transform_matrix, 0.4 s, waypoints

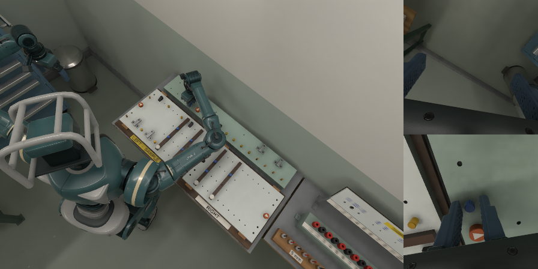R 542 -218 21, 1 0 -100, 93 -37 1, 24. L 339 362 195, 0 0 -100, 0 100 0, 110. Base. Camera -59 -402 1047, 40 6 -91, 34 -94 9
right matrix: 0.368 0.930 0.006 0.542 0.930 -0.368 -0.003 -0.218 -0.001 0.007 -1.000 0.021; gripper: 0.024
left matrix: -1.000 0.000 0.000 0.339 0.000 1.000 0.000 0.362 0.000 0.000 -1.000 0.195; gripper: 0.110
base: 0.000 0.000 0.000

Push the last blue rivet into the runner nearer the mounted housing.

right matrix: 0.368 0.930 0.007 0.542 0.930 -0.368 -0.002 -0.218 0.001 0.007 -1.000 0.021; gripper: 0.000
